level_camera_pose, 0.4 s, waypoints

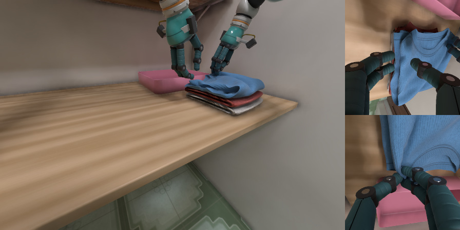R 184 67 517, -29 95 11, -74 -15 -65, 0, tips 0 -8 146, 12 6 148, -12 4 147. L 61 49 388, 35 87 33, 65 -48 59, 25, tips 0 22 146, 12 -20 146, -12 -21 146. Base. Head 2 28. Camera 954, 0 47 88, 100 0 0
R546517379471595511426485435000t500500500i500500500m500500500 L515512347535587533565452559025t500500500i500500500m500500500 B500500500 E500500

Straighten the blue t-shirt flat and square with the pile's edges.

Rt500520490i500483492m500486493 L518514353514598513574481564026i500499500
